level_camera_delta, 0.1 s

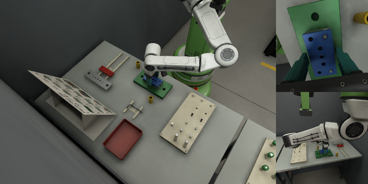R 30 931 671, 0 100 0, -61 0 -79, 65. Base. Camera 993, -5 85 53, 100 6 0

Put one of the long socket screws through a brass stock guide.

R500497500500500500506 B500500500
